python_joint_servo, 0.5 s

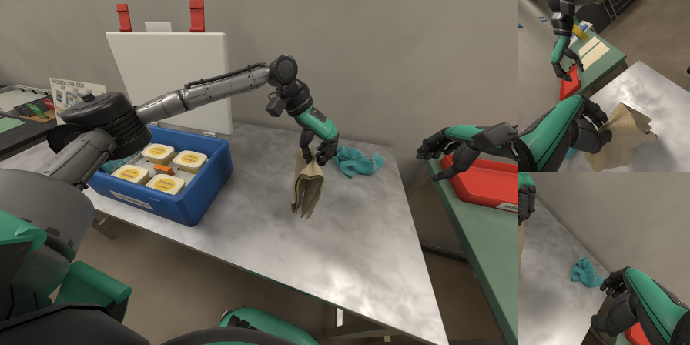R joints 57 67 -42 118 60 -65 30, 530 -237 1051, 17 4 -98, 95 26 18, 47, tips 15 16 124, 21 78 125, 4 77 125, -12 78 122, -28 80 109. L joints 91 37 -79 92 109 -68 -38, 485 21 1034, 0 0 -100, -1 100 0, 8, tips 16 -38 123, 21 -61 125, 3 -61 126, -13 -55 122, -28 -57 109. Torso joints 276. Base. Head 20 40. Camera 119 29 1333, 66 26 -70, 34 -94 -3
right.servo_j([0.993, 1.169, -0.728, 2.055, 1.052, -1.142, 0.522])
right.gripper.move(0.047)
right.move_thumb(0.015, 0.016, 0.124)
right.move_index(0.021, 0.078, 0.125)
right.move_middle(0.004, 0.077, 0.125)
right.move_ring(-0.012, 0.078, 0.122)
right.move_little(-0.028, 0.080, 0.109)
left.servo_j([1.588, 0.641, -1.382, 1.604, 1.896, -1.194, -0.655])
left.gripper.move(0.008)
left.move_thumb(0.016, -0.038, 0.123)
left.move_index(0.021, -0.061, 0.125)
left.move_middle(0.003, -0.061, 0.126)
left.move_ring(-0.013, -0.055, 0.122)
left.move_little(-0.028, -0.057, 0.109)
torso.move(0.276)
base.move(0.000, 0.000, 0.000)
head.move(0.351, 0.697)

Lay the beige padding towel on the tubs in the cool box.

right.move_thumb(0.015, 0.015, 0.125)
right.move_ring(-0.013, 0.078, 0.122)
left.servo_j([1.674, 0.667, -1.327, 1.619, 1.929, -1.270, -0.547])
left.gripper.move(0.000)
left.move_thumb(0.018, -0.060, 0.114)
left.move_index(0.020, -0.047, 0.120)
left.move_middle(0.004, -0.052, 0.122)
left.move_ring(-0.013, -0.054, 0.122)
